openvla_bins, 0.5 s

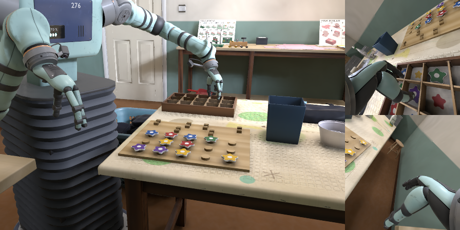R -218 6 579, 0 95 32, 77 21 -61, 81, tips 13 -10 103, 18 89 104, 3 89 105. L 174 -80 1163, -4 95 31, -52 -28 81, 28, tips 13 -12 104, 12 -68 106, 5 -36 60. Base. Camera 364, 0 -95 -32

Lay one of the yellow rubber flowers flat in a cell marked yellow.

128 128 128 128 128 128 255 128 128 128 128 128 128 128 128 128 126 146 66 128 144 132 88 128 128 128 128 129 128 128 128 128 128 128 128
